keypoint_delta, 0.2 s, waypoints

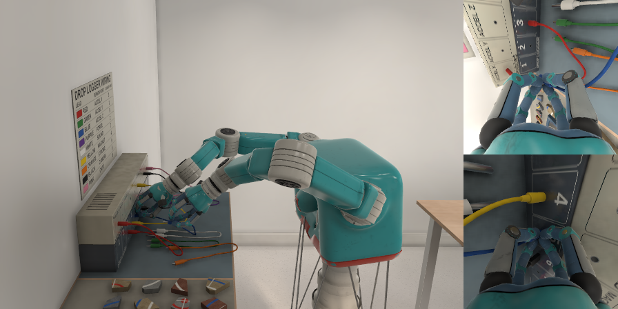R -293 600 1297, -76 65 -8, -53 -54 66, 2, tips 0 -11 120, 8 0 118, 0 5 117, -16 0 122. L -158 535 1115, -77 64 -7, 38 55 74, 5, tips 0 12 120, 5 0 117, 0 -6 117, -13 0 121. Base. Camera 650, 0 29 96, 100 -2 0

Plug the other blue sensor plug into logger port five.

R499503500503502497498496504t500496500i502500499m500503499r498500499 L495493503498496496502502504t500491495i491500495m500510494r517500489 B500500500
